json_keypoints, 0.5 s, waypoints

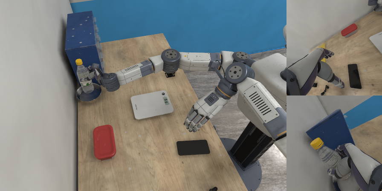R 783 -601 168, 78 -48 -40, -52 -85 -1, 55, tips 15 14 124, 21 83 125, 4 84 125, -12 83 121, -28 80 109. L 450 -44 255, 0 0 -100, -100 0 0, 96, tips 15 12 123, 21 -106 124, 4 -106 125, -13 -107 122, -28 -104 102. Base. Camera 814 254 890, -26 -60 -76, -90 44 -4
{"right": {"points": [689.4, -543.4, 215.9, 803.0, -569.0, 168.6, 763.7, -632.8, 168.1], "thumb": [14.7, 13.8, 124.4], "index": [20.7, 83.2, 125.4], "middle": [3.6, 84.5, 125.1], "ring": [-12.5, 83.2, 121.4], "little": [-27.8, 80.0, 109.2]}, "left": {"points": [450.0, -44.1, 375.1, 391.9, -44.1, 255.1, 507.9, -44.0, 255.1], "thumb": [15.0, 12.0, 123.1], "index": [21.1, -105.6, 124.2], "middle": [4.0, -106.2, 125.3], "ring": [-12.6, -106.9, 121.5], "little": [-28.2, -104.4, 102.2]}, "base": [0.0, 0.0, 0.000]}

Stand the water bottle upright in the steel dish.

{"right": {"points": [692.9, -537.5, 183.0, 802.0, -570.3, 134.7, 769.9, -621.2, 134.4], "thumb": [19.0, 58.4, 109.2], "index": [20.6, 58.4, 121.4], "middle": [4.5, 68.0, 122.1], "ring": [-12.3, 76.4, 121.0], "little": [-27.8, 79.8, 109.2]}, "left": {"points": [449.3, -43.4, 375.4, 391.3, -43.5, 255.4, 507.3, -43.5, 255.4]}, "base": [0.1, 0.2, 0.000]}
